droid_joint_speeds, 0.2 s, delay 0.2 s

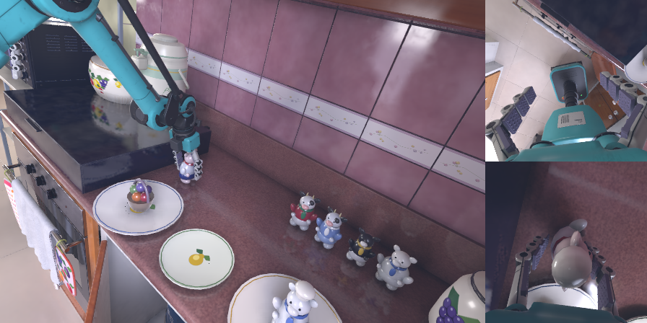R joints 35 51 139 -1 74 4, 571 -561 42, 21 -17 -96, -63 -78 0, 66. L joints -26 19 108 0 90 26, 503 -56 291, 0 0 -100, 0 -100 0, 116. Torso joints 206. Camera -249 -570 560, 86 -17 -48, -9 -98 20

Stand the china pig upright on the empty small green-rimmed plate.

[0.00, -0.13, -0.13, 0.00, 0.00, 0.00, 0.51, 0.00, 0.00, 0.00, 0.00, 0.00, 0.00, 0.00, 0.000]
